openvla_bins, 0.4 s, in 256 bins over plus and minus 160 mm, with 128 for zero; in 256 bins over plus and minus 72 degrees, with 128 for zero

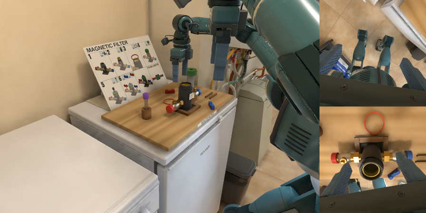R 86 -129 947, 1 89 45, 46 -40 79, 84. L 126 -90 496, 0 89 45, 16 -45 88, 110. Base. Camera 474, 0 -89 -45

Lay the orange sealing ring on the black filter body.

101 159 177 128 154 141 194 128 128 128 128 128 128 255 128 128 128
